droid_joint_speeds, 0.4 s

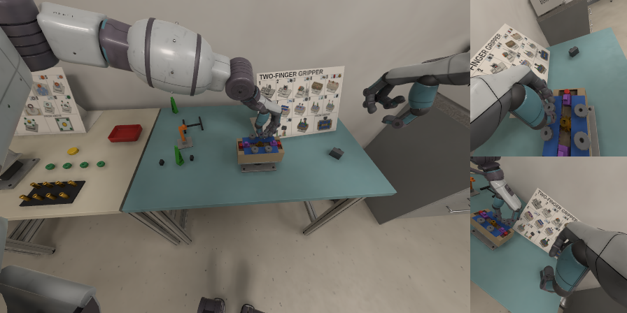R joints 124 77 -84 125 84 -67 25, 614 -298 300, 0 0 -100, 90 43 0, 13, tips 24 34 133, 26 82 135, 9 54 93. L joints 130 36 -115 110 78 -39 36, 688 -18 134, -6 -2 -100, -69 72 3, 17, tips 22 -37 153, 34 -75 155, 9 -74 155. Torso joints 456. Base. Head 11 51. Camera 203 14 558, 62 12 -77, 18 -98 0

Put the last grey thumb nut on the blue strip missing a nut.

[0.00, 0.00, 0.00, 0.00, 0.00, 0.00, 0.00, 0.88, 0.000, 0.000, 0.000, 0.000, 0.000, 0.000, 0.000, 0.000, 0.000, -0.01, 0.00, 0.00, -0.03, 0.12, 0.04, -0.21, 0.98, 0.000, 0.000, 0.000, 0.000, 0.000, 0.000, 0.000, 0.000, 0.000, 0.001, 0.000, 0.000, 0.000, 0.00, 0.00]
